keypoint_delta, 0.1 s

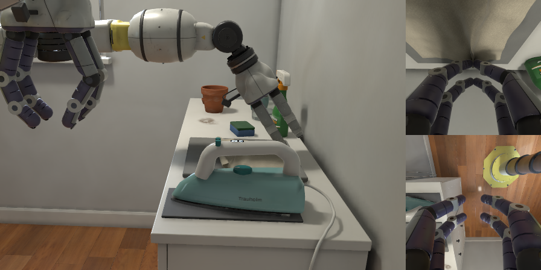R -271 182 730, 0 100 0, -100 0 2, 40, tips 30 -33 234, 29 33 235, -29 33 235, -29 -33 234. L 259 334 1127, 56 83 -1, 3 0 100, 0, tips 29 11 236, 29 -13 236, -29 -9 235, -29 11 235. Camera 1201, 1 29 96, 100 -2 0

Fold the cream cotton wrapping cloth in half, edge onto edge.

R500500500505500500496500500i500500500m500501500r500500500 L500502500500500500500500500t500486494i500519492m500516493r500484493
